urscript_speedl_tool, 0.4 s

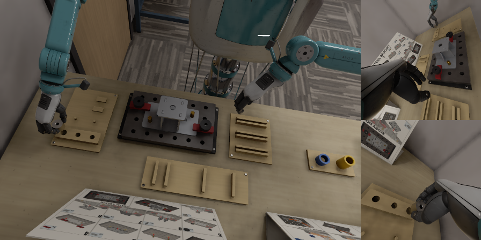R -333 723 361, 0 100 1, -44 0 -90, 24, tips 15 25 124, 21 64 125, 3 65 126. L 267 616 410, 0 100 0, 80 0 60, 26, tips 15 -26 124, 23 -67 125, 7 -67 125. Base. Camera 800, 8 87 48, 100 -10 0

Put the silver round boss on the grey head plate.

speedl(in_tool([-0.001, -0.003, -0.012, 0.00, 0.00, 0.00]), a=5) # right
rq_move(230) # right
set_thumb([0.000, 0.000, 0.000]) # right
set_index([0.000, 0.000, 0.000]) # right
set_middle([0.000, 0.000, 0.000]) # right
speedl(in_tool([0.000, 0.000, 0.000, 0.00, 0.00, 0.00]), a=5) # left
rq_move(184) # left
set_thumb([0.000, 0.000, 0.000]) # left
set_index([0.000, 0.000, 0.000]) # left
set_middle([0.000, 0.000, 0.000]) # left
set_base([0.000, 0.000, 0.000])
